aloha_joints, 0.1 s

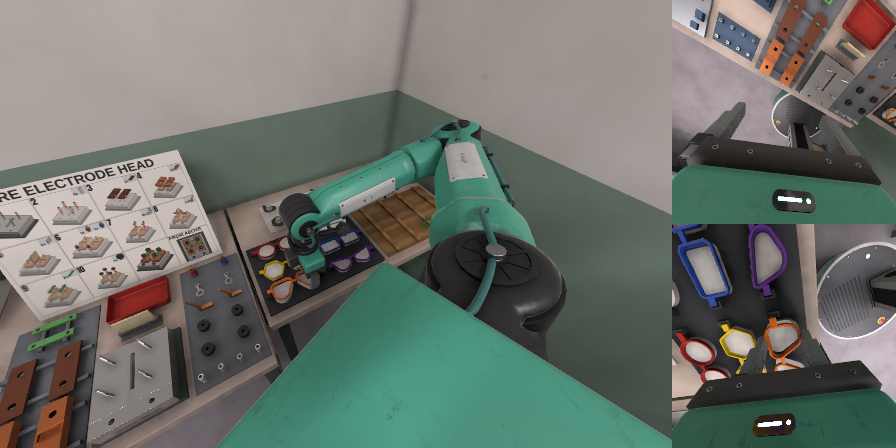R joints 78 68 -96 135 -106 81 -1, 386 -283 39, 0 0 -100, -94 35 0, 51. L joints 86 51 -59 118 101 -115 68, 478 249 291, 0 0 -100, 0 -100 0, 110. Torso joints 613. Base. Head -49 45. Camera 107 -62 582, 45 -53 -71, -76 -65 0
[1.494, 0.895, -1.033, 2.059, 1.762, -2.013, 1.194, 1.00, 1.354, 1.193, -1.676, 2.363, -1.853, 1.419, -0.015, 0.46, 0.613, 0.000, 0.000, 0.000, -0.862, 0.793]

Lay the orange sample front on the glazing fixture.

[1.494, 0.895, -1.033, 2.059, 1.762, -2.012, 1.194, 1.00, 1.338, 1.190, -1.684, 2.357, -1.872, 1.406, -0.014, 0.37, 0.613, 0.000, 0.000, 0.000, -0.861, 0.793]
